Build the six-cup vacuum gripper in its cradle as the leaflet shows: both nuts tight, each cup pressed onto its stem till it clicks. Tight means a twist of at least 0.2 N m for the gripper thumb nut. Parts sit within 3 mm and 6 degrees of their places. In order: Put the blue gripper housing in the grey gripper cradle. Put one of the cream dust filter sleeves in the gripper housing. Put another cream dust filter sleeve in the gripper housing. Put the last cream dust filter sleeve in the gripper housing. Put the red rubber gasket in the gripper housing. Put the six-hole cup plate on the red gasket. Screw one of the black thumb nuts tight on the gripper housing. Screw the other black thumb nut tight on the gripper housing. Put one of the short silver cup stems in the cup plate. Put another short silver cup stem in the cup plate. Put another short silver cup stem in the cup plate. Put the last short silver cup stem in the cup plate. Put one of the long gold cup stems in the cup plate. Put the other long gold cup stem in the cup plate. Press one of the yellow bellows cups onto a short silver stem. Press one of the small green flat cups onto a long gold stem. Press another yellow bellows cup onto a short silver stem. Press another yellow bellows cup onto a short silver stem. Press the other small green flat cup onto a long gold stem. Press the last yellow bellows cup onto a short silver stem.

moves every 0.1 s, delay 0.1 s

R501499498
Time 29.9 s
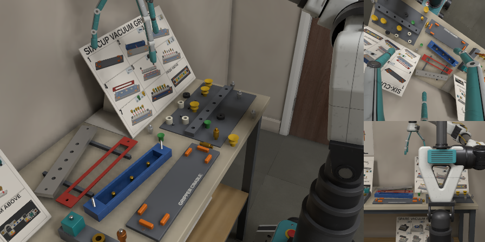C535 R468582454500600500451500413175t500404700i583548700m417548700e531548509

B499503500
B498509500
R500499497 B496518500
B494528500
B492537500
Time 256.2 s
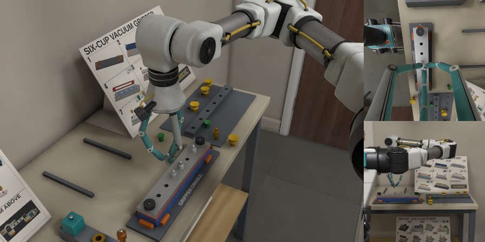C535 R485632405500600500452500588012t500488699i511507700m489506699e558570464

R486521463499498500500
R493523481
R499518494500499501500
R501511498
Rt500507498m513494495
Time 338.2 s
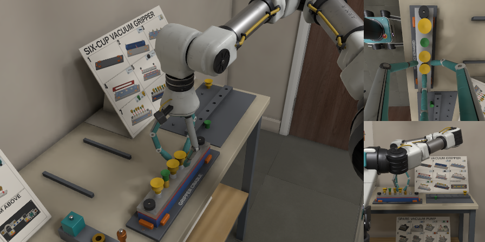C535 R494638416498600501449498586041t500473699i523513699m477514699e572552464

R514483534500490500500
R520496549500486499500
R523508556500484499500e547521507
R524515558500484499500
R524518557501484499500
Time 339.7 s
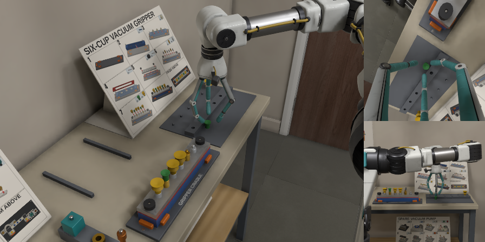C535 R516651472500600500411500546041t500473699i523513699m477514699e608569466

hold
hold
R501505498t500502500i498499500m502498500
R501510498500499500500i496498499m504498499
R501513498t500506499i491495498m509495498
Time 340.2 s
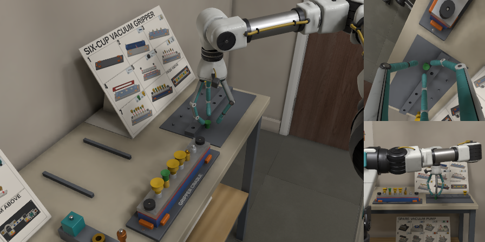C535 R517653472500600500411500546037t500475699i521512699m479512699e608570466

R500510499t500499500i501501500m499500500
R500506499t500503500i497498500m503498500
Rt500498501i504502501m496502501
Rt500500501i502501501m498501501
hold
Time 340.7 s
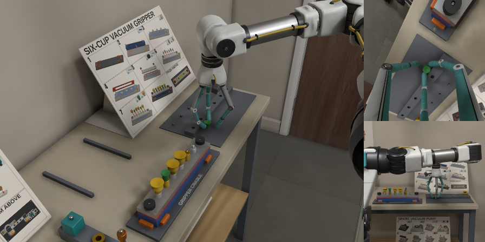C535 R517656472500600500411500545034t500476699i520511699m480511699e608571466

hold
R498498500t500505500i496498500m504498500
R496498501
R496498501t500505500i496498500m504498500
Rt500503499i497498499m504498499
Rt500507498i491495497m509495497
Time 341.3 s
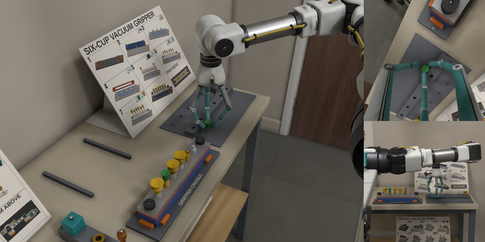C535 R516656472500600500411500545026t500481700i517510699m483510699e607570466

Rt500501500i499499500m501499500
Rt500504499i496498499m504498499
Rt500499501i501501501m499501501
Rt500503499i495497499m505497499
Rt500507498i490494497m510494497
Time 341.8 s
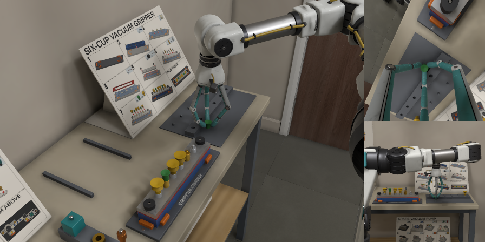C535 R515656473500600500411500545018t500484699i514508699m487508699e607570466

Rt500509497i488493496m512493496
R500497499500501500500t500510497i488494496m512494496
R500488498500502500500
R499478495500504500500
R496470484500508500500t500508498i489493496m512493496
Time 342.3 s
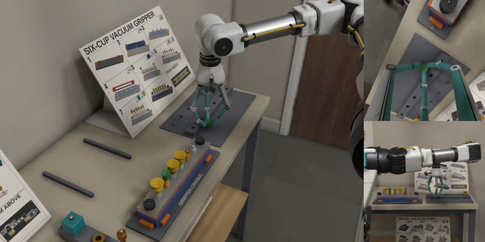C535 R515654473500600500412500547014t500487698i511507698m489507698e607570466

R491467471500512500500
R486470458500514500500
R483476450500516499500e479486502
R482482446500517500500e475484501
R482484444500517500500e474483501
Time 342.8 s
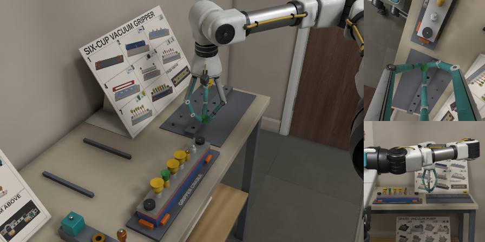C535 R510642457500600500423500563014t500486699i512506698m489507699e600564467

R482486444499517500500e472483500
R482486444499516500500e468483499
R482487446499516500500e468483498
R483489449500515500500e468483497
R487494459499512500500
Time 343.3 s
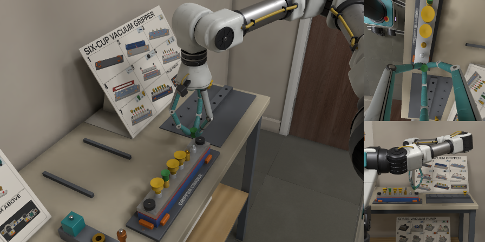C535 R502637436500600500439500579014t500486699i512506698m489507699e588557467

R490499470499508500500
R496502483
R499502492
R500501497
R500501499500500501500
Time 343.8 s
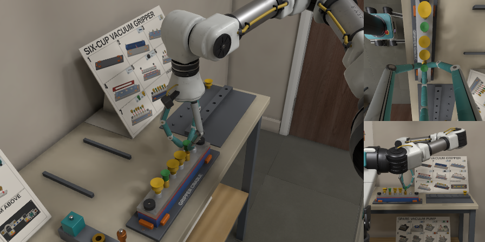C535 R498636423500600500449500586014t500486699i512506698m489506699e579554465

R500500499
hold
hold
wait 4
R500497499499500499500
R500496500498500499500
